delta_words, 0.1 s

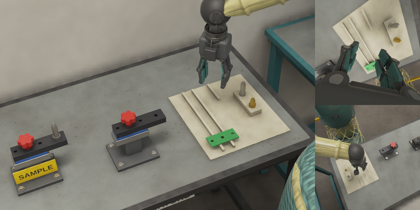R 114 994 1196, -1 100 -1, 92 0 -39, 53. Camera 1996, -4 68 74, 100 5 0

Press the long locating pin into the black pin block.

R right 42 down 12 away 24 ccw 1
